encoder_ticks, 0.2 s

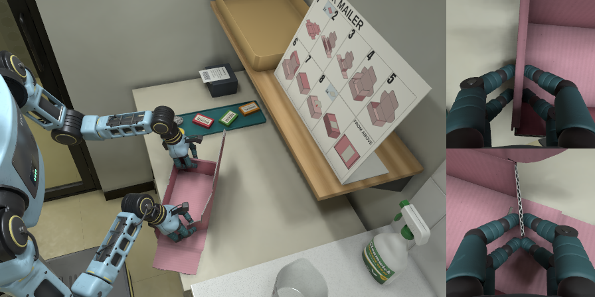R joints 10 23 -49 108 -9 -78 151, 463 -106 830, 59 -8 -80, -13 -99 0, 0, tips 19 -8 130, 19 8 130, -19 7 130, -19 -6 130. L joints 16 6 -20 93 13 -85 88, 531 121 852, 34 -15 -93, -39 -92 1, 6, tips 18 10 131, 19 -12 131, -19 -15 131, -19 8 131. Torso joints 763. Base. Camera 341 -637 1906, 24 58 -78, 95 -31 6
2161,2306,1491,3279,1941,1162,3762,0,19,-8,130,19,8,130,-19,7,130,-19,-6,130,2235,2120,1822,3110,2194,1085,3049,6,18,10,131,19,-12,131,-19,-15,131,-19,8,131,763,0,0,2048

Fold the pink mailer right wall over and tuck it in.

2161,2306,1491,3277,1941,1162,3762,7,19,-13,130,19,13,130,-19,12,130,-19,-11,130,2234,2121,1822,3111,2195,1086,3048,0,18,-13,119,19,23,109,-19,18,112,-19,-23,109,763,0,0,2048
